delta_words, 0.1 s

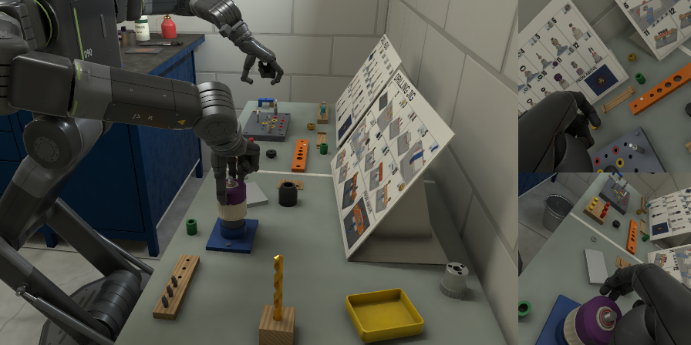R -61 417 743, 0 100 1, 26 -1 97, 68, tips 15 5 124, 24 88 125, 6 88 125, -10 40 65, -21 39 59. L 5 362 1263, 0 100 -1, -99 0 13, 33, tips 15 -14 108, 16 -80 109, 6 -44 74, -10 -41 66, -22 -40 60. Base. Camera 1334, 0 46 89, 100 1 0

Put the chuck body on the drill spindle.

R up 6 close 1t500500500i500500500m500500500r500500500l500500500 L open 1t500500500i500500500m500500500r500500499l500500500 B500500500
